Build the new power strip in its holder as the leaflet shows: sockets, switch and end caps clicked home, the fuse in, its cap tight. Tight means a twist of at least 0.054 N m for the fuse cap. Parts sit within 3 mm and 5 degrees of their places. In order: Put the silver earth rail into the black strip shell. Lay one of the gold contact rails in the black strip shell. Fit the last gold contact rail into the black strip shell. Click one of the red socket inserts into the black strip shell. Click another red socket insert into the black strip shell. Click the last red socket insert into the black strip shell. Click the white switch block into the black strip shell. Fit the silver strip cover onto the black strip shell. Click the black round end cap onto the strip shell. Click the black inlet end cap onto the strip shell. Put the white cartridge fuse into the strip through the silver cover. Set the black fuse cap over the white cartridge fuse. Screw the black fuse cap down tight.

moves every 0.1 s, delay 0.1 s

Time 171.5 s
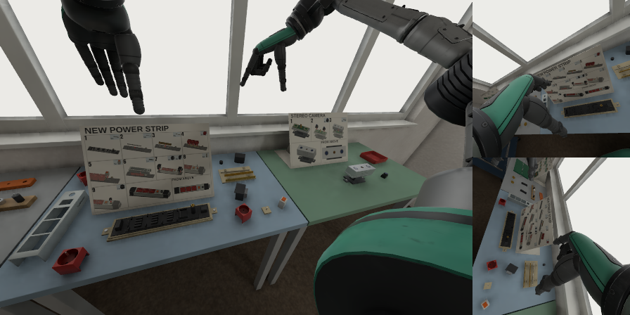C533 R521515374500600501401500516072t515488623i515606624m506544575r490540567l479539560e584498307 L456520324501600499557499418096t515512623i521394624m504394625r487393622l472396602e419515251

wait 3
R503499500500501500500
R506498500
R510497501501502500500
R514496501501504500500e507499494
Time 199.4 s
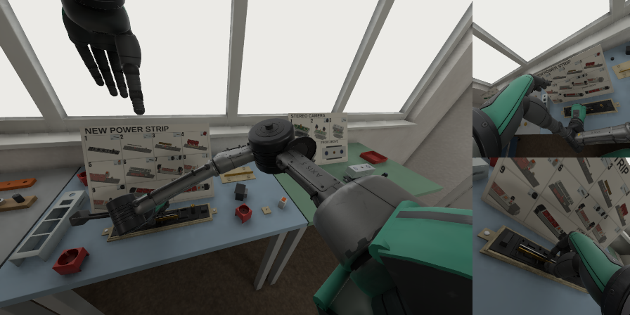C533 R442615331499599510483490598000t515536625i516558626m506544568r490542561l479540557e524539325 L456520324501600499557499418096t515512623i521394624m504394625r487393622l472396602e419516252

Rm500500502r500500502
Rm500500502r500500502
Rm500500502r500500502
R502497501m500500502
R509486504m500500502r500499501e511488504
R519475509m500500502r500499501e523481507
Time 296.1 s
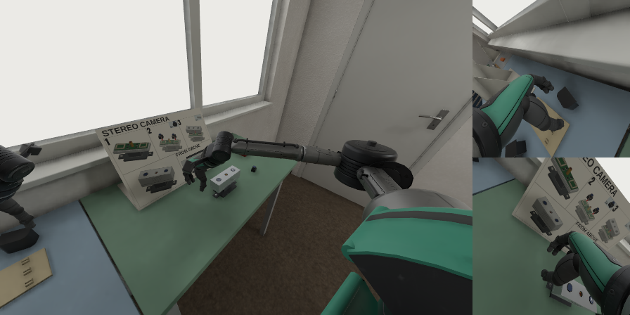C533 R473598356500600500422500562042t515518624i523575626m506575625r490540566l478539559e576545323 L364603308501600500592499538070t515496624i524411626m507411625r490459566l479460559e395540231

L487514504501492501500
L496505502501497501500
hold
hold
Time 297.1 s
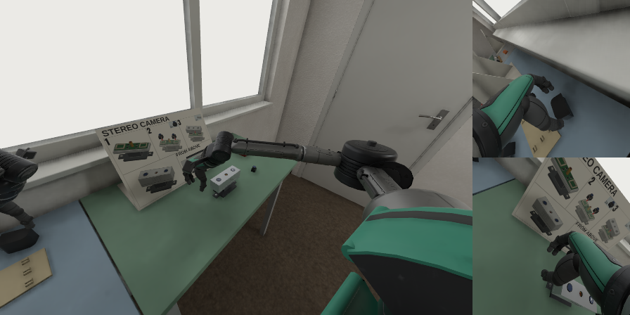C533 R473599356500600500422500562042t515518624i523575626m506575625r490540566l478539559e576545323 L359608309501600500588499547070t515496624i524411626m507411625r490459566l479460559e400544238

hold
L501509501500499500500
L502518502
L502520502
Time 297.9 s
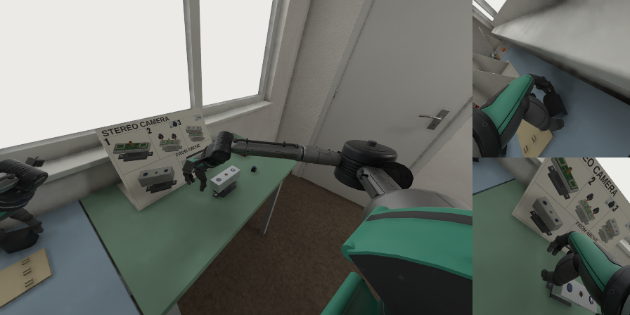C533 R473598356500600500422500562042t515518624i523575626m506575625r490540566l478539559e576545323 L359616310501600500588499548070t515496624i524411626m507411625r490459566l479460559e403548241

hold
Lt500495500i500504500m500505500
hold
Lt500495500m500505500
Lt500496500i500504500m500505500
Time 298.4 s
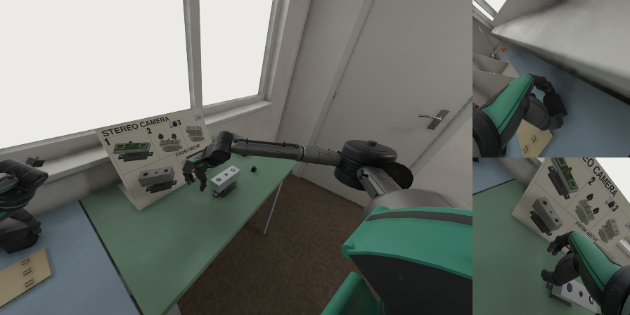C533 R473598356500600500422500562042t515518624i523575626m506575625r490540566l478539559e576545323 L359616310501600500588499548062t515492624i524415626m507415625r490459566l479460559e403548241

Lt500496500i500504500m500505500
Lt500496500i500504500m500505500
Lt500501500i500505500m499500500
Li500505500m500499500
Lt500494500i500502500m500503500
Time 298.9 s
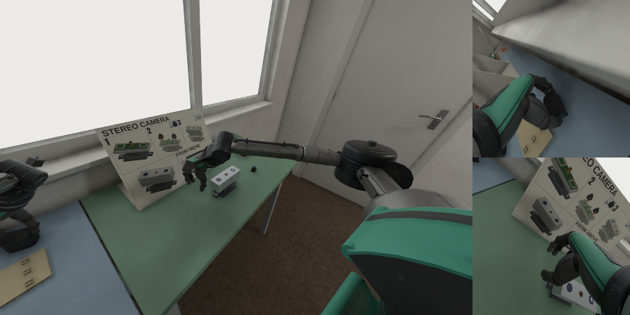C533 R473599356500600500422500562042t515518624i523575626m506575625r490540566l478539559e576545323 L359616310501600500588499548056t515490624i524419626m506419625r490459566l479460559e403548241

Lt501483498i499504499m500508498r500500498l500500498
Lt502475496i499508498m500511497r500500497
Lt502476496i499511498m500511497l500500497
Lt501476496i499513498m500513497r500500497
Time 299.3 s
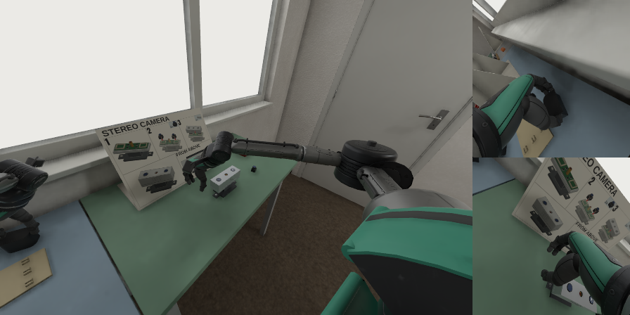C534 R473599356500600500422500562042t515518624i523575626m506575625r490540566l478539559e576545323 L359616310501600500588499548053t515488624i524419625m506420625r490459564l479460558e403548241

Lr500500497l501499498
Li499513499l501499498
Lr500500497l500499498
hold
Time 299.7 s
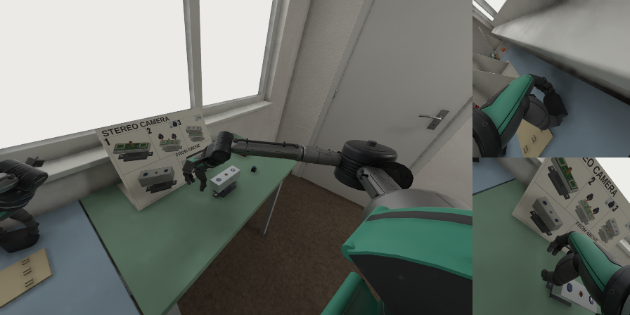C533 R473598356500600500422500562042t515518624i523575626m506575625r490540566l478539559e576545323 L359616310501600500588499548053t515488624i524420625m507420625r490459561l479460555e403548241

R502499501 L501497499t502476496r500499497l500500498
R510498508 L505484496500505500500
R519496515 L511471492500511500500l500499498e477479474
R523498518 L521465485500516500500r499499499
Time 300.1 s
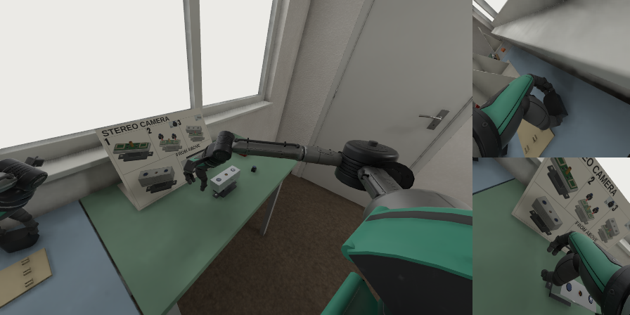C534 R475598357500600500422500562042t515518624i523575626m506575625r490540566l478539559e577545323 L360614309501600500589499546053t515488624i524420626m507420625r491459557l479459553e401547239

R521500515 L530469479500518499500
R514502509 L535473475500519499500
R505501504 L536477474500520499500
L537480474499520499500e486486463
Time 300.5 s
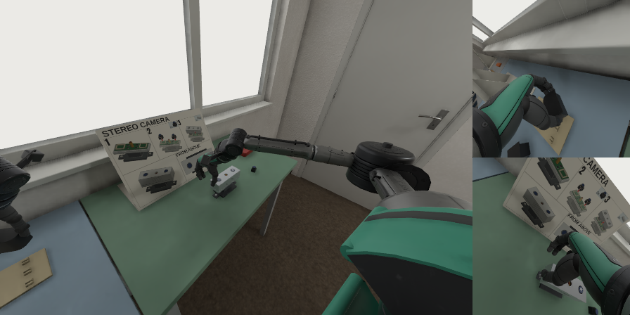C533 R483598363500600500422500562042t515518624i523575626m506575625r490540566l478539559e582544320 L370601302500600500597500523053t515488624i524420626m507420625r490458556l478458551e390539223

L538482473499520499500e489487465
L539483473499520499500
L539485472499519499500
L539487473499519499500
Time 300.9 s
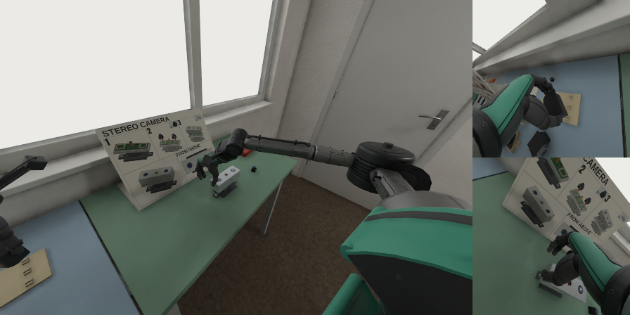C533 R483599363500600500422500562042t515518624i523575626m506575625r490540566l478539559e582544320 L385594291500600500600500495053t515488624i524420626m507420625r490458556l478458551e386534209

L539490473499519499500
L536494475499518499500e498496477
L530497479499515499500
L518499488500509500500
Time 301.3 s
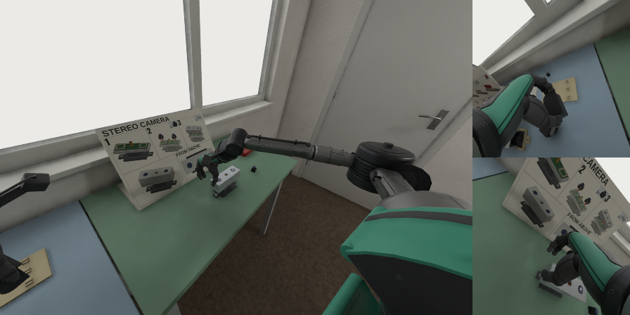C533 R483598363500600500422500562042t515518624i523575626m506575625r490540566l478539559e582544320 L400590281500600499595499470053t515488624i524420626m507420625r490458556l478458551e384533198

L507500495
L501500499
L500500500499500499500
hold
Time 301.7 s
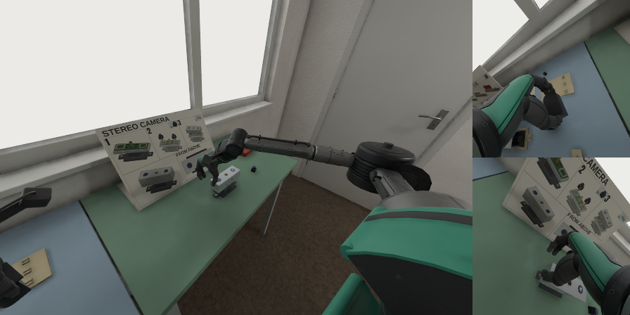C533 R483598363500600500422500562042t515518624i523575626m506575625r490540566l478539559e582544320 L405590278500600499593500463053t515488624i524420626m507420625r490458556l478458551e384533195

hold
B500502503
B499508512
B497518526
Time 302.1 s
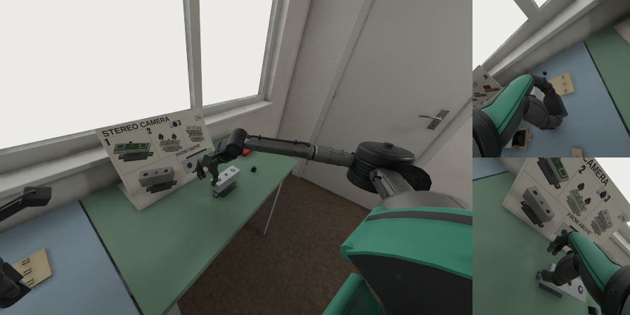C534 R483598363500600500422500562042t515518624i523575626m506575625r490540566l478539559e582544320 L405590278501600499593499462053t515488624i524420626m507420625r490458556l478458551e384533195

B494528540
B492537552
B490544563
B489549572
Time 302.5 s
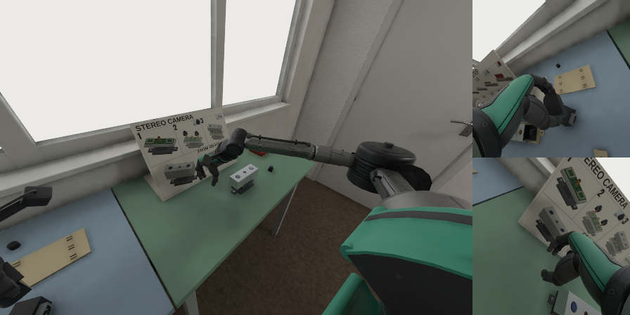C534 R483599363499600500422500562042t515518624i523575626m506575625r490540566l478539559e582544320 L405590277501600498593499463053t515488624i524420626m507420625r490458556l478458551e384533195

B487553578
B487555580
B487556580
B487554578
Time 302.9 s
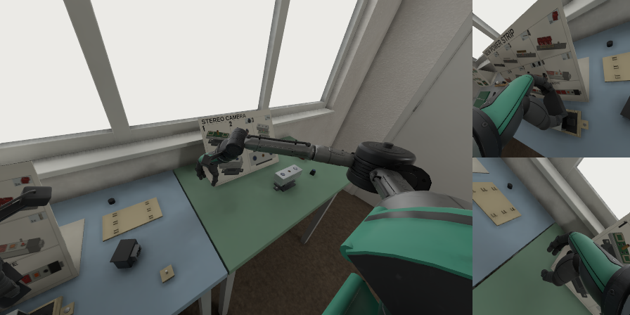C534 R483599363500600500422500562042t515518624i523575626m506575625r490540566l478539559e582544320 L405590277501600498593499463053t515488624i524420626m507420625r490458556l478458551e384533195

B488550572
B490544564
B492537553
B494528541
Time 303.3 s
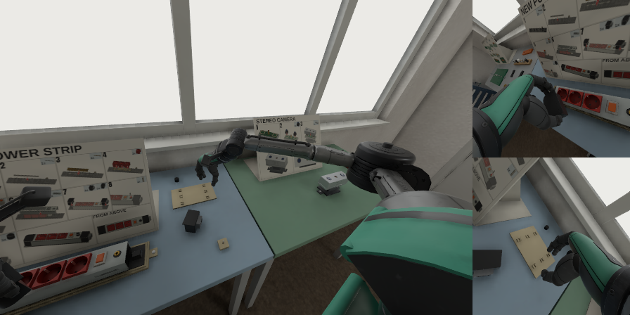C533 R483598363500600500422500562042t515518624i523575626m506575625r490540566l478539559e580544321 L405590278501600499593498463053t515488624i524420626m507420625r490458556l478458551e384533192

B497519527
B499509514
hold
hold
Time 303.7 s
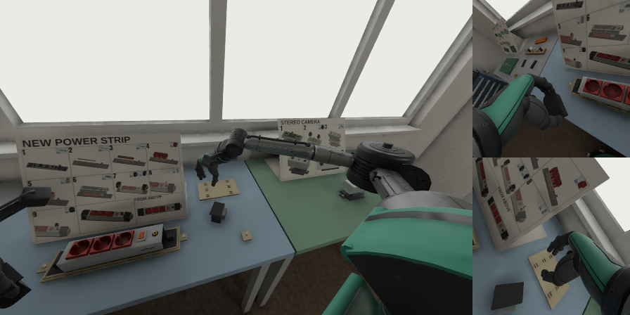C533 R483598363500600500422500562042t515518624i523575626m506575625r490540566l478539559e583544321 L405590278501600499593498463053t515488624i524420626m507420625r490458556l478458551e385533196

hold
R500499499
hold
Lt503476496r500499499
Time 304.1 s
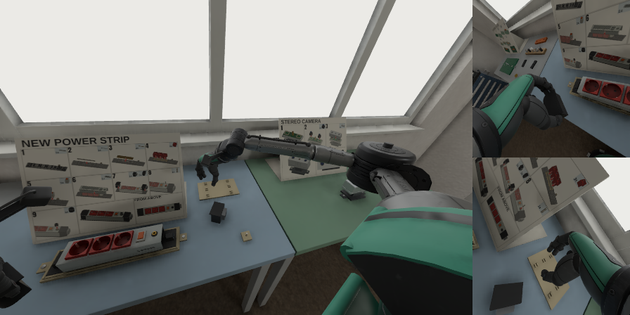C533 R483598363500600500422500562042t515518624i523575626m506575625r490540566l478539559e582544320 L405590278501600499593499462053t515488624i524420626m507420625r490458556l478458551e384533195

L501499500
hold
hold
hold
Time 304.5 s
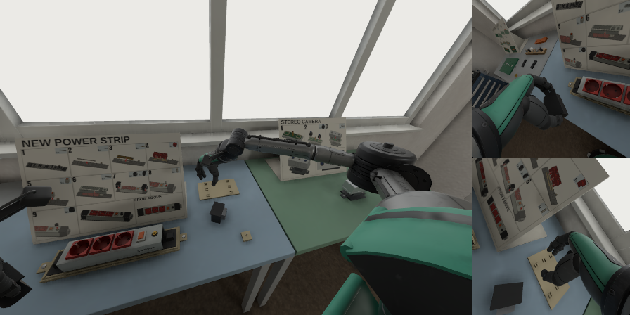C533 R483598363500600500422500562042t515518624i523575626m506575625r490540566l478539559e582544320 L405590277501600499593499462053t516488624i524420626m507420625r490457556l478458551e384533195

L497497507500508500500
L494495515500516500500
L491496520500520500500
L491501520500520500500
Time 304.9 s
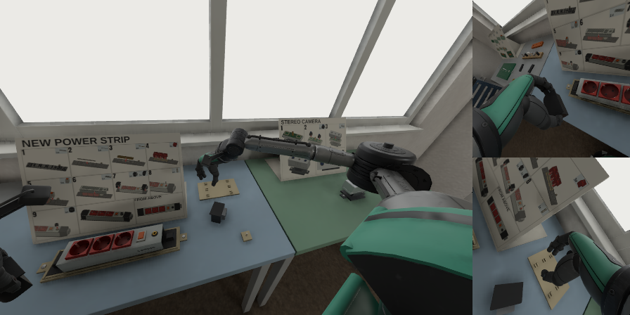C533 R483598363500600500422500562042t515518624i523575626m506575625r490540566l478539559e582544320 L404589280501600498588499453053t516488624i524420626m507420625r490457556l478458551e384532194

L491505520500519500500
L491507520501520500500
L492509520501520500500
L492511519501520500500
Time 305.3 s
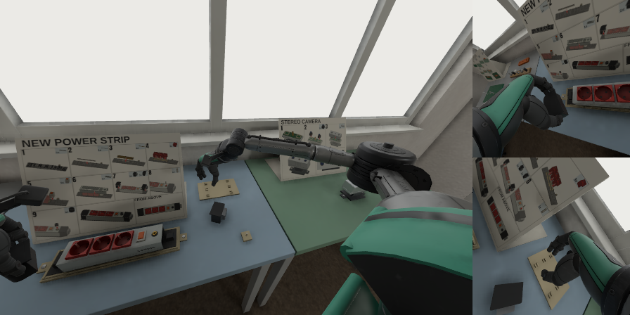C533 R483598363500600500422500562042t515518624i523575626m506575625r490540566l478539559e582544320 L400590289500600498572498431053t516488624i524420626m507420625r490457556l478458551e384534193

L493514517500520500500e500502502
L494516515500520500500t500475496i499512498m499512498e500502502
L495518512501520500500e500504500
L497520509501519500500
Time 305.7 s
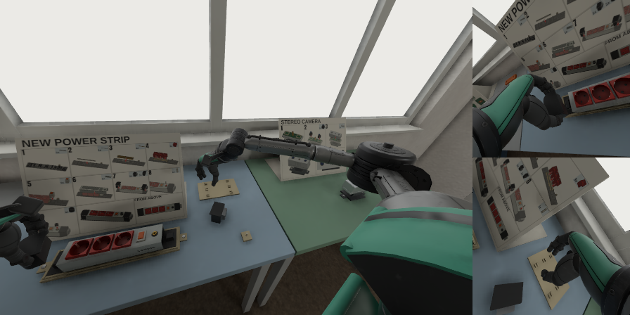C533 R483598363500600500422500562042t515518624i523575626m506575625r490540566l478539559e582544320 L397596296500600497550498414053t516488624i524420625m507420625r490457556l478458551e384535194

L498524504501515500500
L500525502500510500500
L500517500500505500500
hold
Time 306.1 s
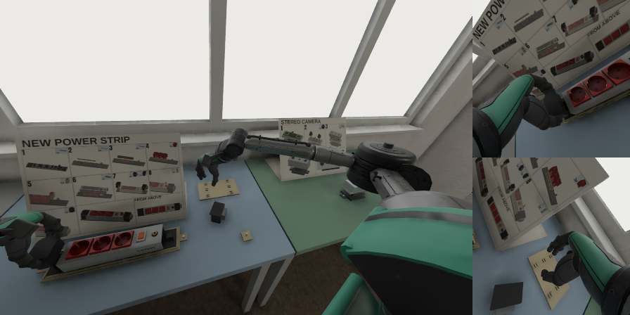C533 R483598363500600500422500562042t515518624i523575626m506575625r490540566l478539559e582544320 L396605298499600498531498405052t515488624i524420625m506420625r490457556l478458551e384538194

hold
hold
hold
hold
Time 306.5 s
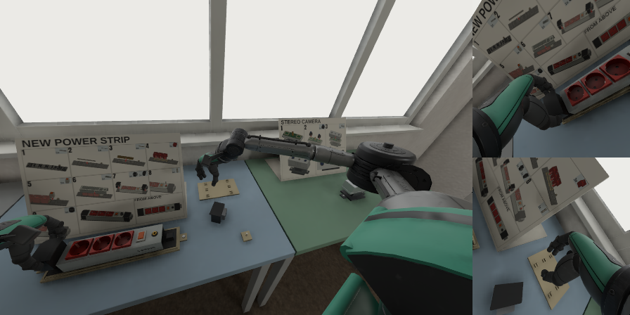C533 R483598363500600500422500562042t515518624i523575626m506575625r490540566l478539559e582544320 L396607298499600498529498404052t515488624i524420625m506420625r490457556l478458551e384538194

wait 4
L501501501
L503501502501500499500
L504501502
L504501501
L502503500
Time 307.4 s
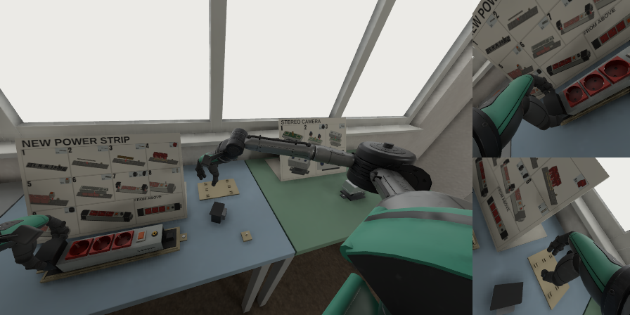C533 R483598363500600500422500562042t515518624i523575626m506575625r490540566l478539559e582544320 L397607299500600499529499404052t515488624i524420625m506420625r490457556l478458551e384539195

L501505500
L500506500
L500506500
L500506499
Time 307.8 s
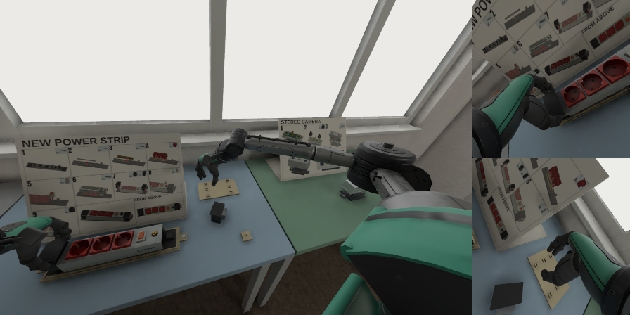C533 R483598363500600500422500562042t515518624i523575626m506575625r490540566l478539559e582544320 L398609299500600499529499404052t515488624i524420625m506420625r490457556l478458551e384540195

L500506499
L500506500
L500504500
L500502500
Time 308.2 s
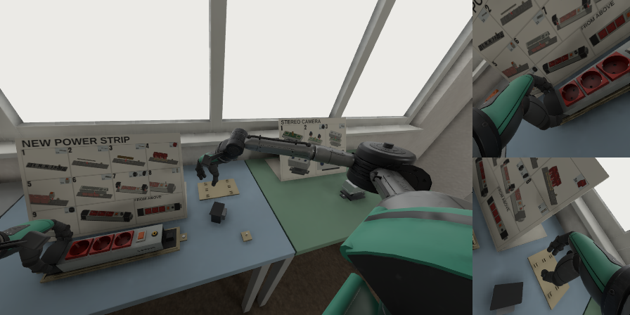C533 R483598363500600500422500562042t515518624i523575626m506575625r490540566l478539559e582544320 L397612299500600499529499404052t515488624i524420625m506420626r490457556l478458551e384541196

hold
hold
L500502500
L500505500
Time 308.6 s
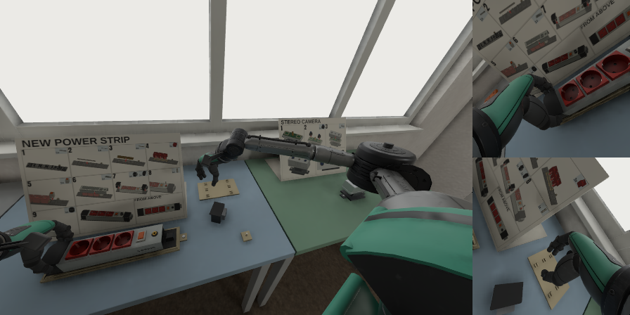C533 R483598363500600500422500562042t515518624i523575626m506575625r490540566l478539559e582544320 L397612299500600499529499404052t515488624i524420625m506420625r490457556l478458551e384541196

L500507499
L500509499
L500512499t503475496
L499513499
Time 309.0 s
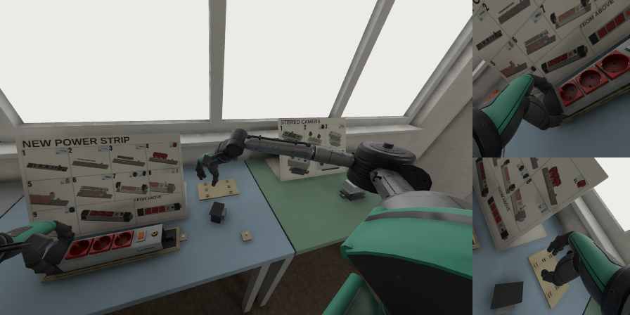C533 R483598363499600500422499562042t515518624i523575626m506575625r490540566l478539559e582544321 L397613300500600500529500404052t515488624i524421625m506421625r490457556l478458551e384541196

hold
hold
hold
R501489509 L499507499t501487499i499506500m500506499
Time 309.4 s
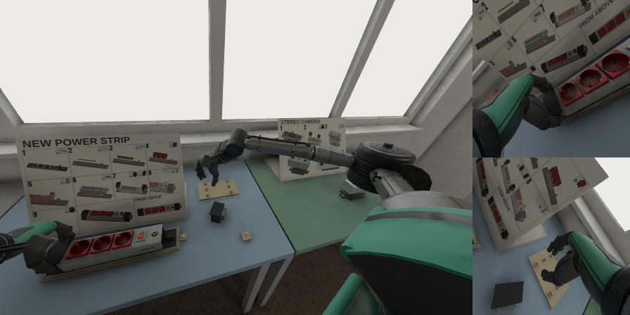C533 R483598363499600500422499562042t515518624i523575626m506575625r490540566l478539559e582544321 L397614300500600500529500404052t515489624i524421625m506421625r490457556l478458551e384542197

R503478518 L499503499t500499500i500500501m500500501
R505474529 L499499499t500501500i500499500m500499500e500495501
R507480534 L500495499t500501500i500499500m500499500
R507488533 L500494499t500502500i500498499m500498499
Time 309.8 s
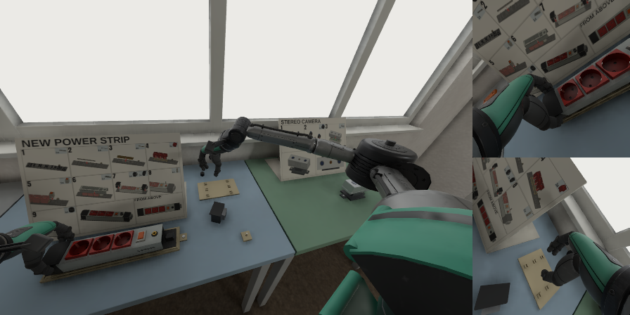C533 R485590373500600500422500562042t515518624i523575626m506575625r490540566l478539559e581542321 L397613299500600499529499404057t515491624i524419625m506419625r490457556l478458551e384540196

R507495527 L501494500t500502500i500498500m500498500
R504499516 L506484502500501500500t500507500i500492500m500492500r500501504l500502502
L514472506500502500500t500505500l500501503
L528470512500504500500t500503500r500503504l501502506
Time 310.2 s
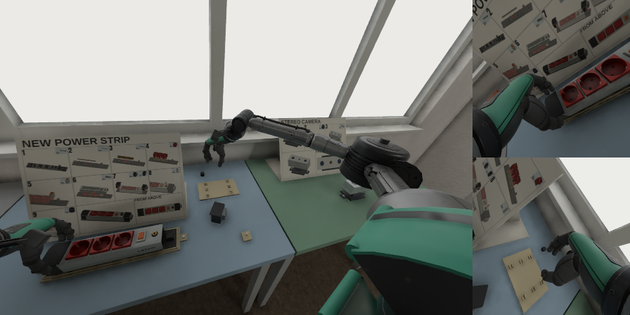C533 R487589380500600500422500562042t515518624i523575626m506575625r490540566l478539559e579542322 L400607300500600499528499404069t515496624i524412625m506412625r490458559l478460553e384539196

L540478518500506500500r500501505
L548485521500507500500r500501505l500500503e504493532
L549489522500507500500t500499500r500500504l500500502e506493535
L550491522500507500500e509495538
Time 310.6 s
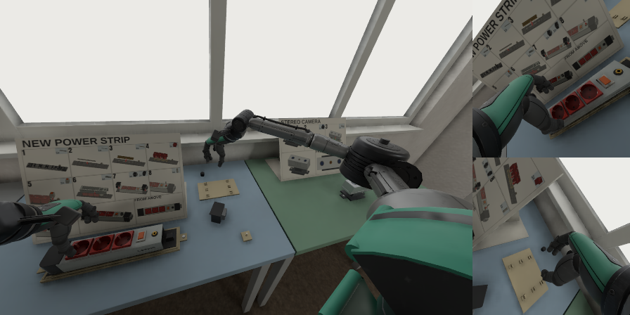C533 R487589380500600500422500562042t515518624i523575626m506575625r490540566l478539559e579542322 L415600307500600499521499402071t515496624i524411625m506411625r490460564l478460558e385537204

L550493522500507500500e512498540
L550494522500507500500r500500501l500500501e513499538
L550495522500507500500e516499539
L551497522500507500500e519500539
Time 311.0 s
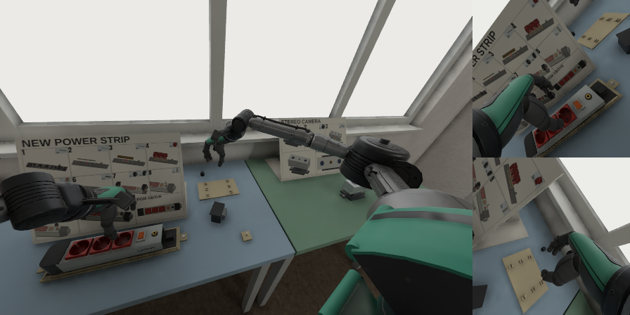C533 R487589380500600500422500562042t515518624i523575626m506575625r490540566l478539559e579542322 L435597316500600498511498401070t515496624i524411625m506411625r490460566l478461559e389535220

L551498522501507500500e522501538
L550498522501507500500l501500500e524501536
L550499522501507500500e527502536
L550502522501507499500e529504534
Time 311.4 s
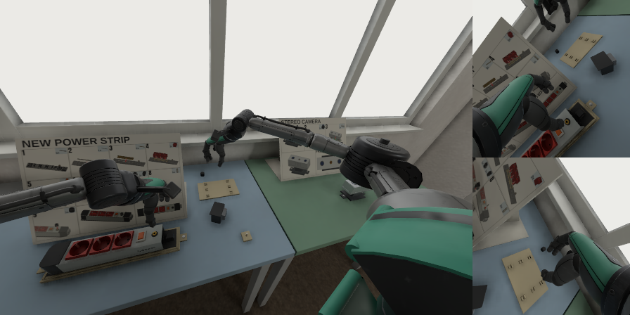C533 R487589380500600500422500562042t515518624i523575626m506575625r490540566l478539559e579542322 L456597325499600499501499400070t515496624i524411625m506411625r490460566l479461560e398535236

L550504522501507499500e532505533
L550505522501507500500e534506531
L550507521500507500500e537508529
L548511521500507500500e538510526
